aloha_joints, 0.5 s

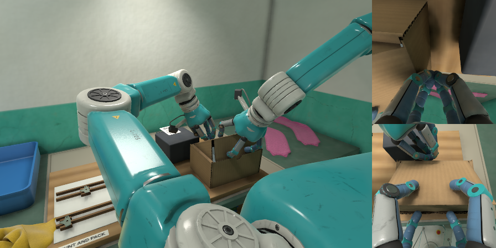R joints 142 28 -104 110 -93 58 59, 443 43 136, 62 10 -78, -42 -79 -44, 69, tips 0 -41 123, 42 0 123, 0 41 123, -41 0 124. L joints 101 44 -79 71 -56 72 102, 562 69 97, -4 -48 -88, 54 73 -43, 0, tips 0 5 124, 5 0 124, 0 -5 122, -5 0 124. Torso joints 295. Base. Camera -68 334 415, 89 -26 -37, -28 -96 0
[1.761, 0.769, -1.387, 1.245, -0.981, 1.250, 1.773, 0.00, 0.000, 0.005, 0.124, 0.005, 0.000, 0.124, 0.000, -0.005, 0.122, -0.005, 0.000, 0.124, 2.481, 0.492, -1.822, 1.912, -1.617, 1.012, 1.031, 0.55, 0.000, -0.041, 0.123, 0.042, 0.000, 0.123, 0.000, 0.041, 0.123, -0.041, 0.000, 0.124, 0.295, 0.000, 0.000, 0.000]

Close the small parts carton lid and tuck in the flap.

[1.761, 0.770, -1.387, 1.245, -0.982, 1.249, 1.773, 0.00, 0.000, -0.023, 0.100, -0.032, 0.000, 0.088, 0.000, 0.029, 0.090, 0.032, 0.000, 0.087, 2.344, 0.499, -1.737, 1.733, -1.287, 1.097, 0.679, 0.54, 0.000, -0.041, 0.124, 0.038, 0.000, 0.123, 0.000, 0.041, 0.123, -0.041, 0.000, 0.123, 0.295, 0.000, 0.000, 0.000]
